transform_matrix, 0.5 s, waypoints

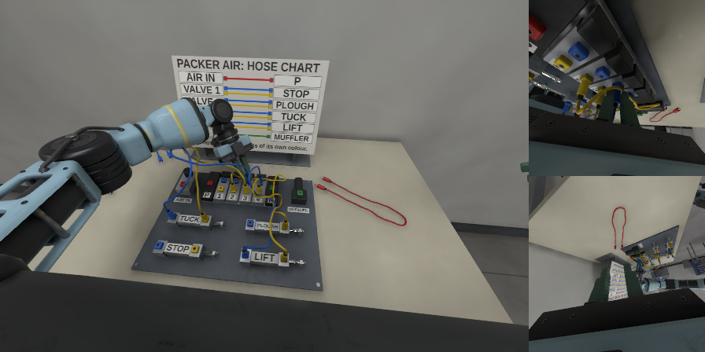R 463 -519 251, 26 70 -67, -94 34 0, 25. L 546 103 74, -42 -41 -81, 70 -71 -1, 12. Base. Head 5 50. Camera 173 7 522, 64 6 -76, 9 -100 0
right matrix: -0.231 -0.939 0.256 0.463 -0.628 0.345 0.697 -0.519 -0.743 0.000 -0.669 0.251; gripper: 0.025
left matrix: 0.572 0.704 -0.422 0.546 0.572 -0.711 -0.410 0.103 -0.588 -0.007 -0.809 0.074; gripper: 0.012
base: 0.000 0.000 0.000
head: 0.094 0.870

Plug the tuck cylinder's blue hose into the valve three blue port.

right matrix: -0.231 -0.939 0.256 0.464 -0.628 0.345 0.697 -0.519 -0.743 0.000 -0.669 0.251
left matrix: 0.574 0.704 -0.419 0.546 0.579 -0.710 -0.400 0.103 -0.579 -0.013 -0.815 0.075; gripper: 0.028
